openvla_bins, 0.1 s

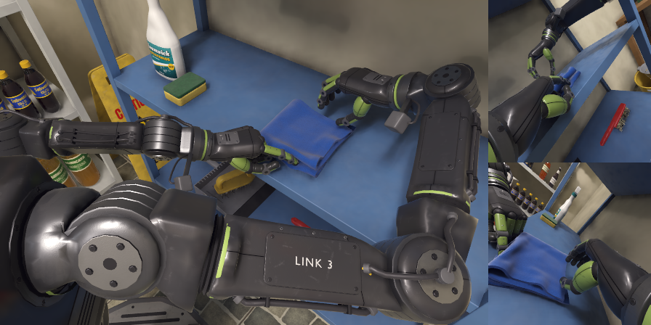R 184 -106 660, -27 37 89, -64 -76 12, 35, tips 15 22 124, 21 72 126, 4 72 125, -13 72 121, -28 74 109. L 46 18 661, 53 50 68, -83 47 29, 0, tips 33 -78 94, 29 -110 122, 5 -40 64, -10 -38 58, -22 -37 55. Camera 938, -5 -67 -74

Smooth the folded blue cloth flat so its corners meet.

130 131 129 128 128 127 93 128 128 128 128 128 128 128 128 128 128 128 128 128 128 128 128 128 128 128 128 128 0 128 128 128 128 128 128 128 128 128 128 128 128 128 128 128
